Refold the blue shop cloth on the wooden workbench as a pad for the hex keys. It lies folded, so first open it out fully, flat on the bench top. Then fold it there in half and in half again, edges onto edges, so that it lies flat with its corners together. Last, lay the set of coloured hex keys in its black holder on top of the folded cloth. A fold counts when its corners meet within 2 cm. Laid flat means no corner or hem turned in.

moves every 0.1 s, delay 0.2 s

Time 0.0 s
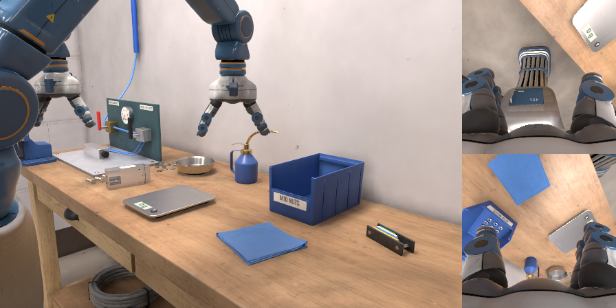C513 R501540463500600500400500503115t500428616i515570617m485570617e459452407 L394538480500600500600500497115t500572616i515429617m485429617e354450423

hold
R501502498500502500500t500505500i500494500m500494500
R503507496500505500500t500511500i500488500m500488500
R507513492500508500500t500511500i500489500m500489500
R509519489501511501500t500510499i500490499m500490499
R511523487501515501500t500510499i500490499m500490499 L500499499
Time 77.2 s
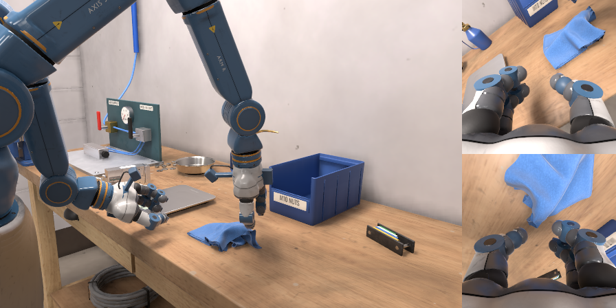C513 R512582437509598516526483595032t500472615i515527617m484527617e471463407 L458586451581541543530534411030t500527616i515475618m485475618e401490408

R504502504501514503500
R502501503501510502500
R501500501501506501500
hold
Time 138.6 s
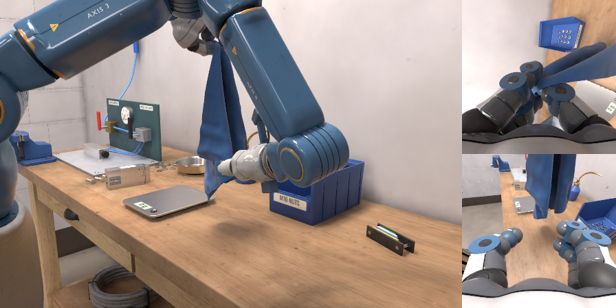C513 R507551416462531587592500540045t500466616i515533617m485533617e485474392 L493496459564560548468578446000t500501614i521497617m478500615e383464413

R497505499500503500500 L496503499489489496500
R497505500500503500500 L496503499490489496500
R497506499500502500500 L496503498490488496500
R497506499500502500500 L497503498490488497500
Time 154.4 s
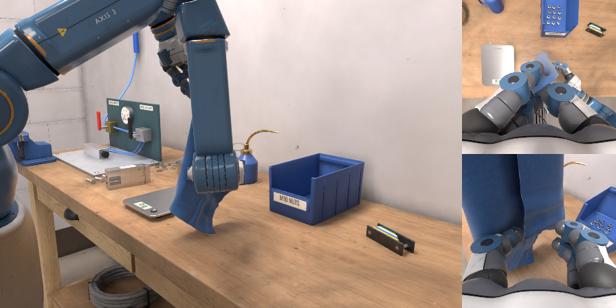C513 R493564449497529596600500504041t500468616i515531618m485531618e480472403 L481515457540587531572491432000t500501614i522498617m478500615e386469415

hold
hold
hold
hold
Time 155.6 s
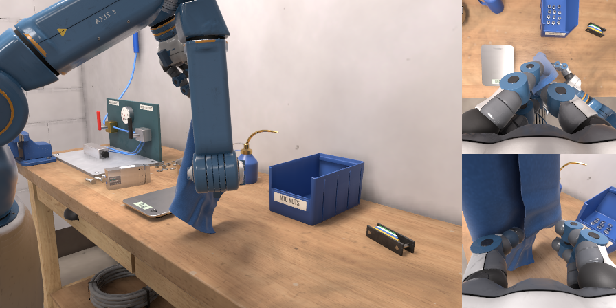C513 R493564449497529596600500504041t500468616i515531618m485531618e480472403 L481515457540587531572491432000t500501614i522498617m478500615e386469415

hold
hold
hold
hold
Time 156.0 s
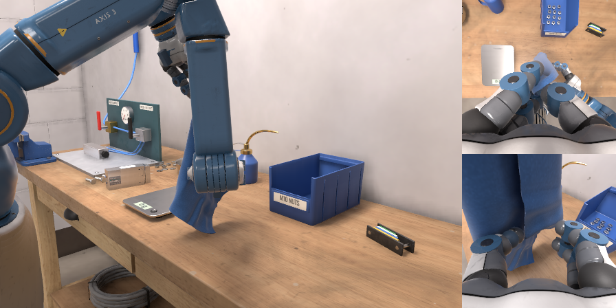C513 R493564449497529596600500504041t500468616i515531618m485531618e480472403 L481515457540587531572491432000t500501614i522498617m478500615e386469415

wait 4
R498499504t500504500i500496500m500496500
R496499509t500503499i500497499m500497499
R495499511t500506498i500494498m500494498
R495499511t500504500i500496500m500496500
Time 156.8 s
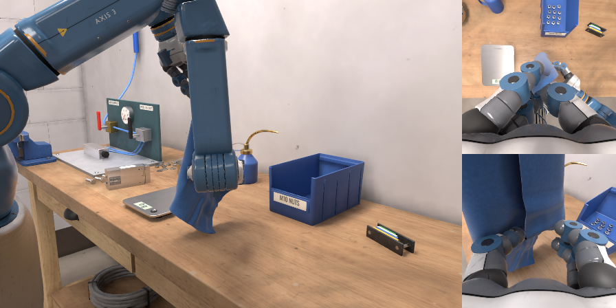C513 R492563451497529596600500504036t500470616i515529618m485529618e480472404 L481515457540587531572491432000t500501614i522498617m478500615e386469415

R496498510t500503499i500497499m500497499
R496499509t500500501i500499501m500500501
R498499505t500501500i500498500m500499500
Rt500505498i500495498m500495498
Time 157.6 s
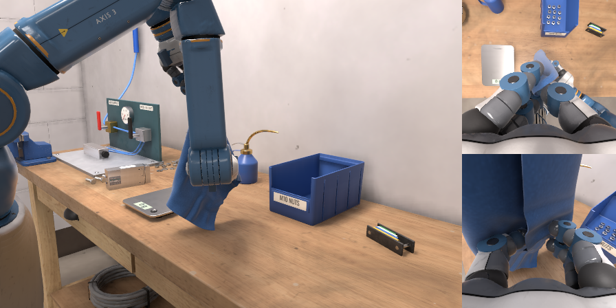C513 R490563456497529596600500504017t500481613i515519615m485520615e479471405 L481515457540587531572491432000t500501614i522498617m478500615e386469415

Rt500498502i500501501
Rt500497502m500502501
hold
Ri500501501m500501501
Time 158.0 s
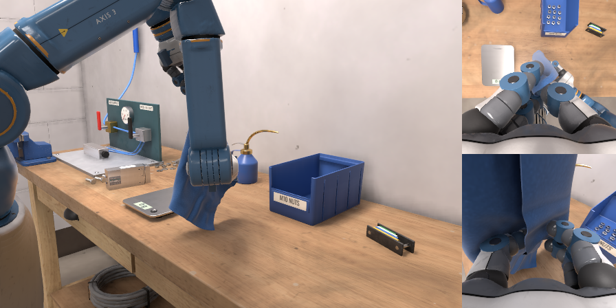C513 R490563456497529596600500504017t500480614i515519615m485519616e479471405 L481515457540587531572491432000t500501614i522498617m478500615e386469415

Rt500498501i500502501m500501501
hold
hold
hold
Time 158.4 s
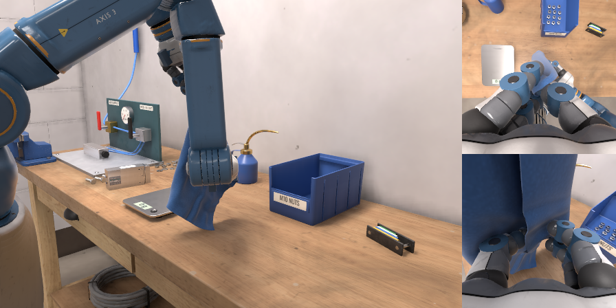C513 R490563456497529596600500504020t500478615i515521616m485521617e479471405 L481515457540587531572491432000t500501614i522498617m478500615e386469415

Rm500501500
hold
R499500500t500504499i500497500m500497499
R499500501t500508496i500493497m500493497
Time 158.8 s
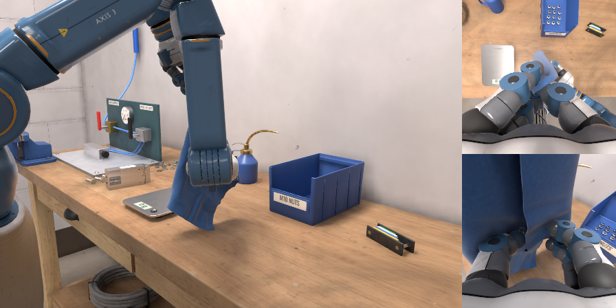C513 R490563456497529596600500504021t500477615i515521616m485521617e479471405 L481515457540587531572491432000t500501614i522498617m478500615e386469415

R499500501t500512493i500489495m500489495
R499500500t500511494i500490495m500490495
R499500500
Rt500504499i500496499
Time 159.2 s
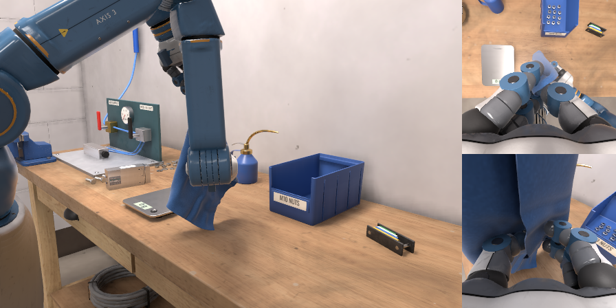C513 R490563456497529596600500504003t500488610i515513613m485513613e478471406 L481515457540587531572491432000t500501614i522498617m478500615e386469415

Rm500498500
Ri500498500m500498500
Rt500502500m500498500
Ri500498500m500498500
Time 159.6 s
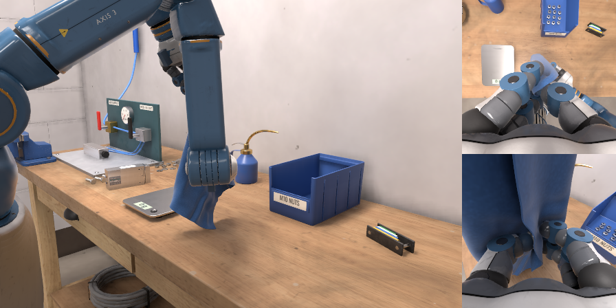C513 R489563456497529596600500504000t500491609i515509612m485509612e478471406 L481515457540587531572491432000t500501614i522498617m478500615e386469415

Ri500498499m500498499
Rt500503499i500497499m500497499
hold
Ri500497499
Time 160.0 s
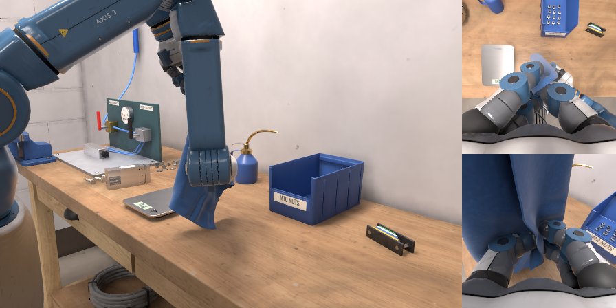C513 R489563456497529596600500504000t500492610i515508613m485508612e478471406 L481515457540587531572491432000t500501614i522498617m478500615e386469415

Rt500503498i500496498m500497498
hold
Rm500496498
hold
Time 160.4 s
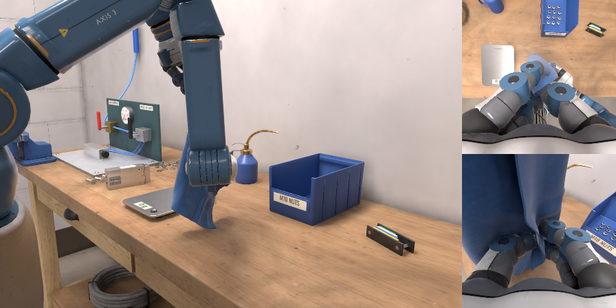C513 R489563456497529596600500504000t500492610i516508613m484508612e478471406 L481515457540587531572491432000t500501614i522498617m478500615e386469415

hold
hold
Rt500504498
hold
hold
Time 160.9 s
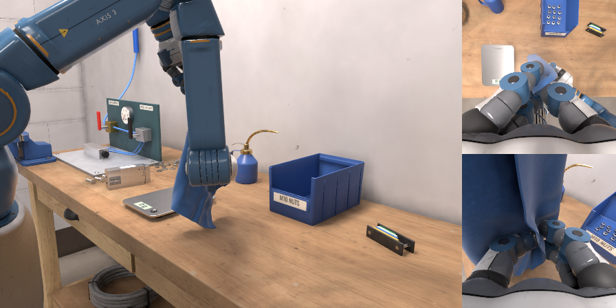C513 R489563456497529596600500504000t500492610i516508613m484507613e478471406 L481515457540587531572491432000t500501614i522498617m478500615e386469415

hold
Ri499496498m501496498
hold
hold
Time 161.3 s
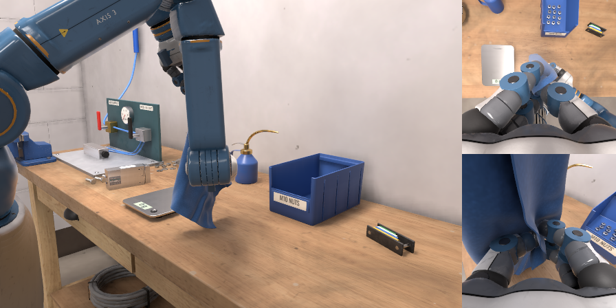C513 R489563456497529596600500504000t500493610i516508613m484508613e478471406 L481515457540587531572491432000t500501614i522498617m478500615e386469415

Rt500504497
hold
hold
hold
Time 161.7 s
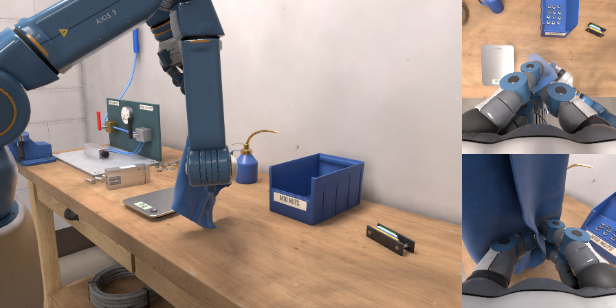C513 R489563456497529596600500504000t500493611i516507613m484507613e478471406 L481515457540587531572491432000t500501614i522498617m478500615e386469415

hold
hold
hold
hold
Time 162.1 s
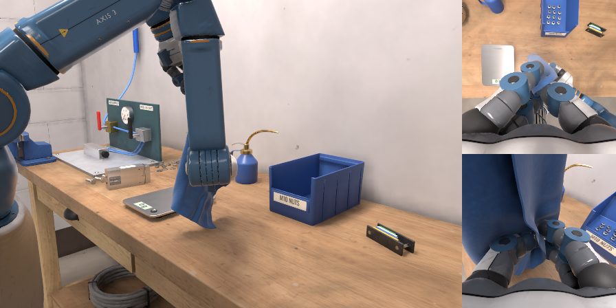C513 R489563456497529596600500504000t500493611i516507613m484507613e478471406 L481515457540587531572491432000t500501614i522498617m478500615e386469415

hold
hold
hold
hold
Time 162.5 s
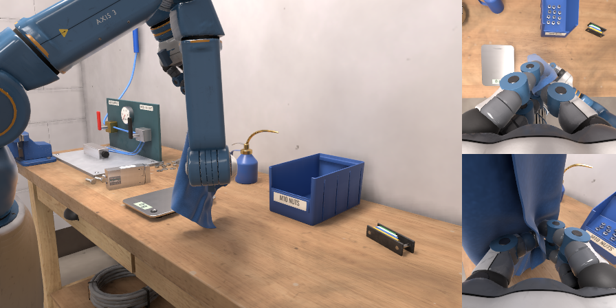C513 R489563456497529596600500504000t500493611i516507613m484507613e478471406 L481515457540587531572491432000t500501614i522498617m478500615e386469415

hold
hold
hold
hold
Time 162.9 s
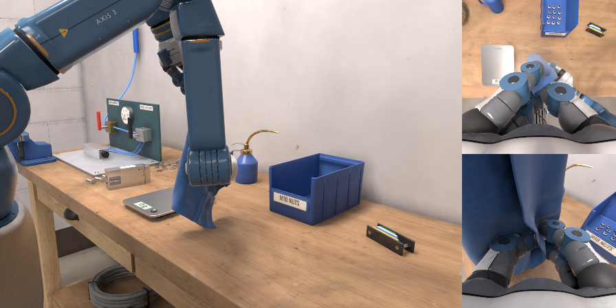C513 R489563456497529596600500504000t500493611i516507613m484507613e478471406 L481515457540587531572491432000t500501614i522498617m478500615e386469415

hold
hold
hold
hold
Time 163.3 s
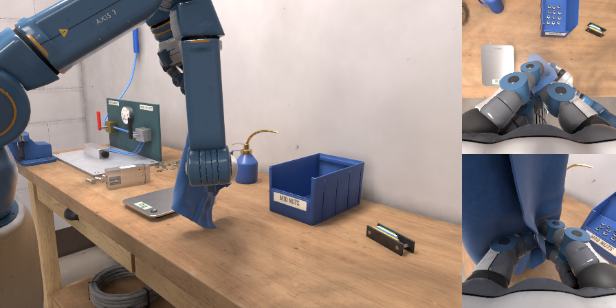C513 R489563456497529596600500504000t500493611i516507613m484507613e478471406 L481515457540587531572491432000t500501614i522498617m478500615e386469415

hold
hold
hold
hold
hold
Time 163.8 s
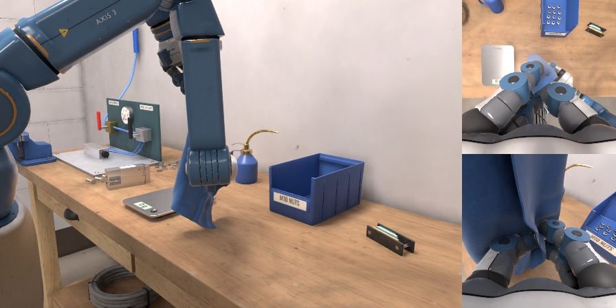C513 R489563456497529596600500504000t500493611i516507613m484507613e478471406 L481515457540587531572491432000t500501614i522498617m478500615e386469415

hold
hold
hold
hold
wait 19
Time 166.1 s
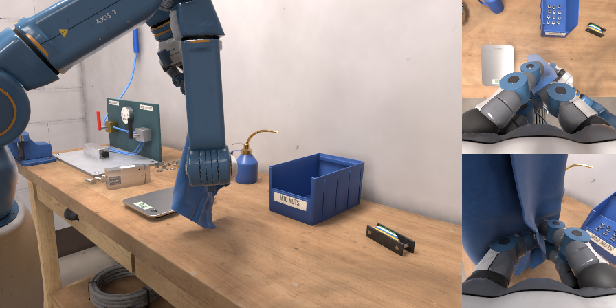C513 R489563456497529596600500504000t500493611i516507613m484507613e478471406 L481515457540587531572491432000t500501614i522498617m478500615e386469415

hold
hold
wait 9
R504498498498499498500 L500500502503502501500
R509496495497499497500 L501499504506504502500
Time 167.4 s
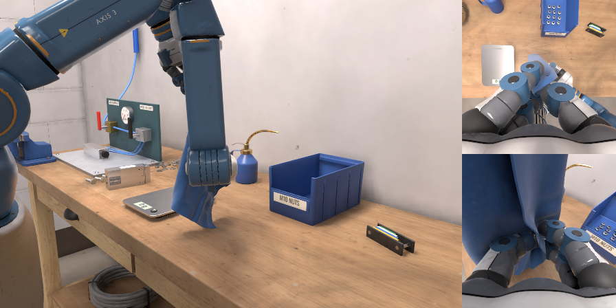C513 R489563456497529596600500504000t500493611i516507613m484507613e478471406 L481515457540587531572491432000t500501614i522498617m478500615e386469415

R514494493495499496500 L502499505509506502500
R517493492494498494500 L503500507511508502500
R520492491493497493500 L503500508512510503500
R523491490492497492500 L503500509513510504500
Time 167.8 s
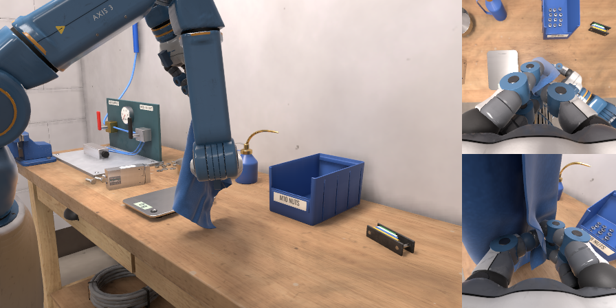C513 R494561454497535594600495505000t500493611i516507613m484507613e476467403 L482515459540584537567501426000t500501614i522498617m478500615e387469414

R524491489491497492500 L503500509514510503500
R523490489491497492500i499495497 L504500508514510503500
R523489491491497492500 L503499509514510503500
R523488493491497492500 L503500510514510503500
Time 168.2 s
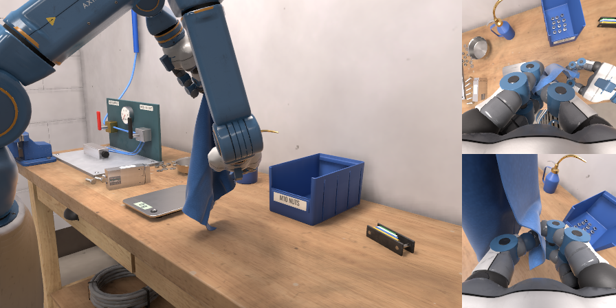C513 R504557449497547588598484512000t500493611i516507613m484507613e473461400 L483516463542577547554520418000t500501614i522498617m478500615e387468412

R521486496490497491500 L504500511514510503500
R520483499489497491500t500505497 L504502511514510504500
R519482501489496491500m501496498 L504503512514510504500
R520482501490496490500 L505503514514511503500
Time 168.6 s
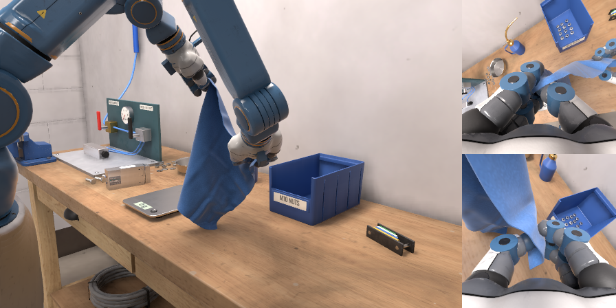C513 R514552447500560580594474520000t500493611i516507613m484507613e468456397 L485516468547569556540540417000t500501614i522498616m478500615e388468411

R520482502490497490500 L506503515514511503500
R519482502489497490500m501495497 L505503515514510503500
R518482502489496490500 L505502514514510503500
R518483502490497491500 L505503514514510503500
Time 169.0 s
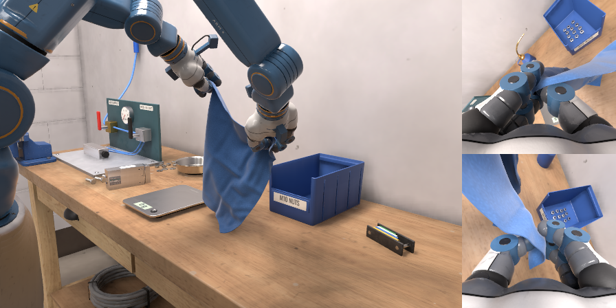C513 R523544447505572569588464530000t500493611i516507614m484507613e464452396 L487517474553558562524559423000t500501614i522498616m478500615e389470411

R516484503491497492500 L506503514514510503500
R513486505492497493500 L506503514514510503500
R511487507493498493500 L506503515513510503500
R510487508493498493500e494499510 L506503515513509503500
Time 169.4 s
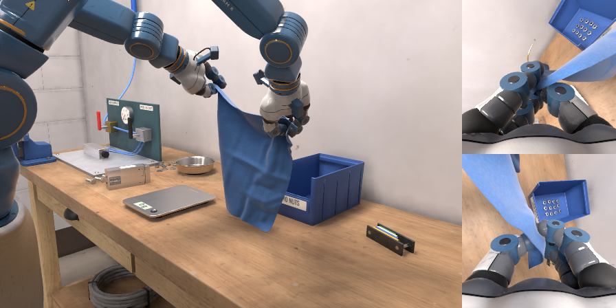C513 R531536449512580558581458541000t500493611i516507614m484507613e462451398 L490519481560547564509576435000t500501614i522498616m478500615e392473411

R510487508493498493500 L507504515513509503500
R510488509493497493500 L509504514513510503500
R511488508493497494500 L510505515514510503500
R510487508493498494500 L513502514514510503500
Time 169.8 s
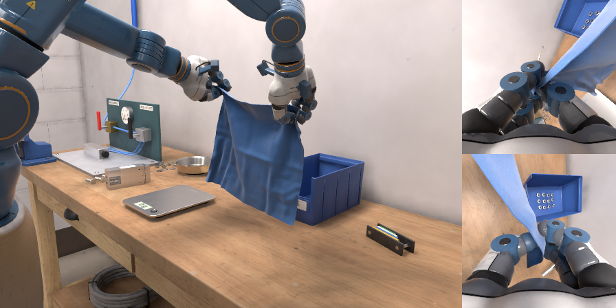C513 R535530452519585550575455548000t500493611i516507614m484507613e460451402 L493521488568538563497587451000t500501614i522498616m478501615e397481408

R509488508493498494500 L514501514514510503500
R508489509494498494500 L511503516514509503500
R507491507495498495500 L509503513511508502500
R505494504496499496500 L507502508508506501500
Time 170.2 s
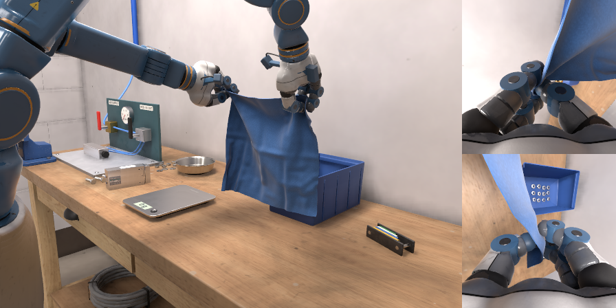C513 R540525456525588541569454556000t500493611i516507614m484507613e458452407 L498523494575529559486595472000t500501614i522499616m478501615e403496409

R503496501 L504501504
L501500501502501500500
hold
L500500500500500500500
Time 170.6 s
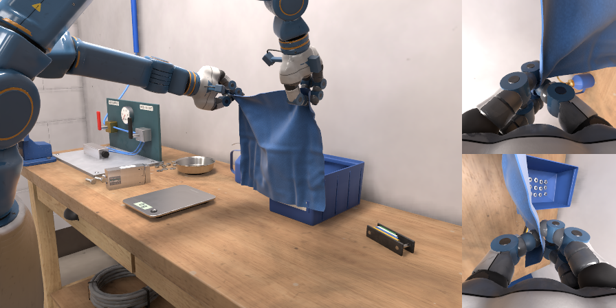C513 R542523458529588537566454559000t500493611i516507614m484507613e458452408 L501524497579524556482597483000t500500614i522499616m478501615e402502413

hold
hold
hold
hold
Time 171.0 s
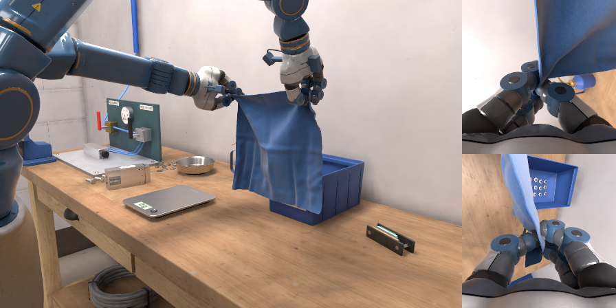C513 R542523458529588538566454559000t500493611i516507614m484507613e458452408 L501524497579524556482597483000t500500614i522499616m478501615e402502413

hold
hold
hold
hold
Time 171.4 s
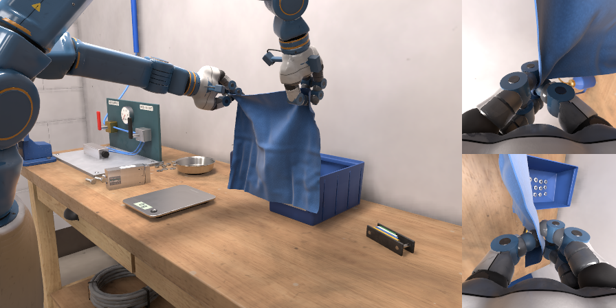C513 R542523458529588538566454559000t500493611i516507614m484507613e458452408 L501524497579524556482597483000t500500614i522499616m478501615e402502413

hold
hold
hold
hold
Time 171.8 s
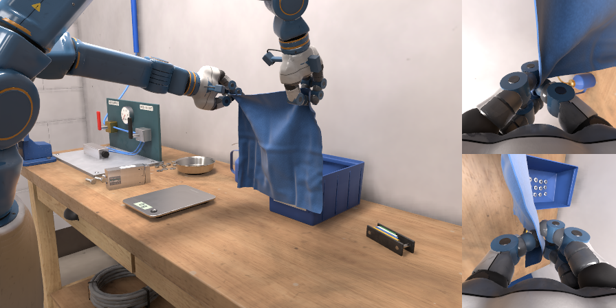C513 R542523458529588538566453559000t500493611i516507614m484507613e458452408 L501524497579524556482597483000t500500614i522499616m478501615e402502413

hold
hold
hold
hold
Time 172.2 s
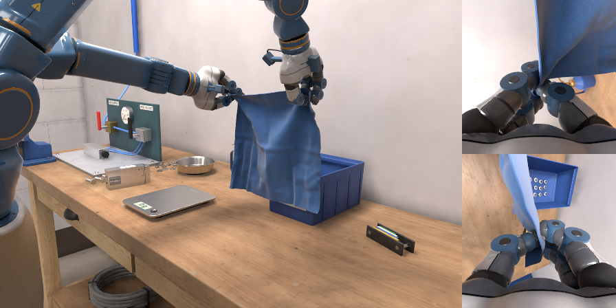C513 R542523458529588538566453559000t500493611i516507614m484507613e458452408 L501524497579524556482597483000t500500614i522499616m478501615e402502413

hold
hold
hold
hold
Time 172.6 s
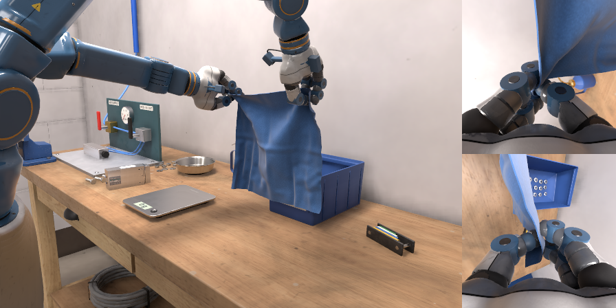C513 R542523458529588538566454559000t500493611i516507614m484507613e458452408 L501524497579524556482597483000t500500614i522499616m478501615e402502413

hold
hold
hold
hold
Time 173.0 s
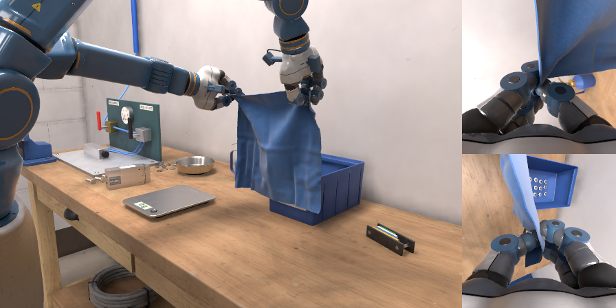C513 R542523458529588538566454559000t500493611i516507614m484507613e458452408 L501524497579524556482597483000t500500614i522499616m478501615e402502413

hold
hold
hold
hold
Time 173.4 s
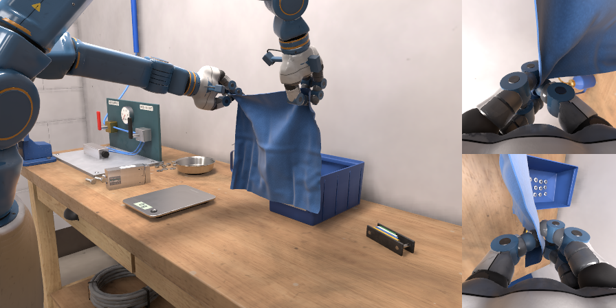C513 R542523458529588538566454559000t500493611i516507614m484507613e458452408 L501524497579524556482597483000t500500614i522499616m478501615e402502413

hold
hold
hold
hold
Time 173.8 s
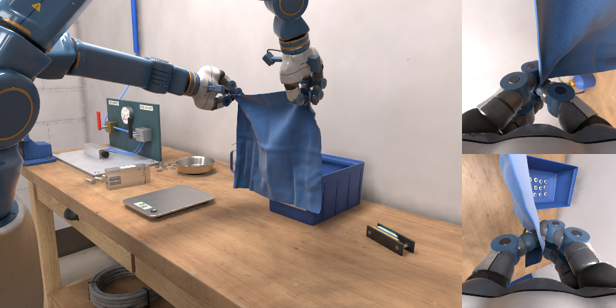C513 R542523458529588538566454559000t500493611i516507614m484507613e458452408 L501524497579524556482597483000t500500614i522499616m478501615e402502413

hold
hold
hold
hold
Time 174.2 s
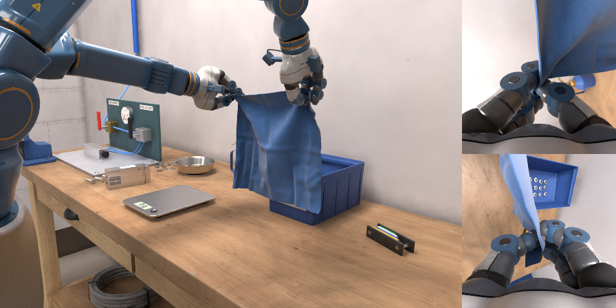C513 R542523458529588538566453559000t500493611i516507614m484507613e458452408 L501524497579524556482597483000t500500614i522499616m478501615e402502413

hold
hold
hold
hold
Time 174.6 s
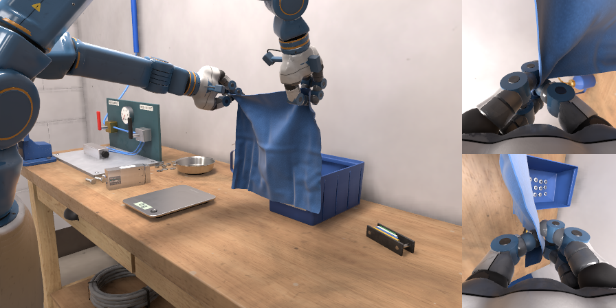C513 R542523458529588538566454559000t500493611i516507614m484507613e458452408 L501524497579524556482597483000t500500614i522499616m478501615e402502413

hold
hold
hold
hold
hold
